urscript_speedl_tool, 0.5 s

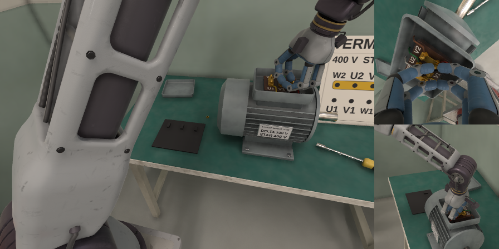R 254 307 470, -19 97 13, 32 19 -93, 5, tips 18 -11 131, 18 9 130, -18 6 130, -18 -6 130. Base. Camera 535, -5 68 73, 100 7 0

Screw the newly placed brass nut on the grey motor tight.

speedl(in_tool([0.000, -0.001, 0.000, 0.02, 0.01, 0.14]), a=5)
rq_move(242)
set_thumb([0.000, -0.012, 0.006])
set_index([0.004, 0.012, 0.003])
set_middle([0.000, 0.009, 0.003])
set_ring([0.000, -0.009, 0.003])
set_base([0.000, 0.000, 0.000])
